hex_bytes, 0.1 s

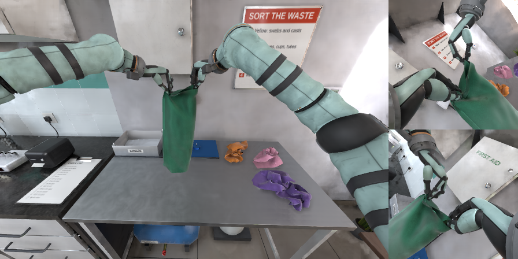R 6 97 487, -24 90 37, -48 -44 76, 0, tips 13 41 102, 19 47 106, 4 41 103. L -95 115 494, 32 90 29, -66 43 -61, 0, tips 11 -36 105, 19 -42 105, 3 -47 104. Base. Head 2 27. Camera 600, 0 50 87, 100 0 0

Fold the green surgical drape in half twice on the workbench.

7FD803805800800800FFF8008008008008008008008008007FC7FE804800800800FFF800800800800800800800800800800800800800800
